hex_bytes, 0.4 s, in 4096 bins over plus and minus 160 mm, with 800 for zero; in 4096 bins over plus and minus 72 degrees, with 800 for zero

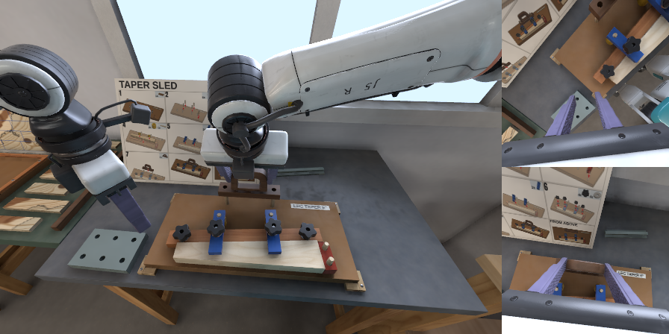R -4 311 306, 4 90 44, 100 0 -7, 83. L -229 327 212, 0 100 0, 74 0 -67, 44. Base. Camera 440, 0 67 74, 100 0 0

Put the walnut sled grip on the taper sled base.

7BC80087B8008008006D4800800800800800800A7A800800800
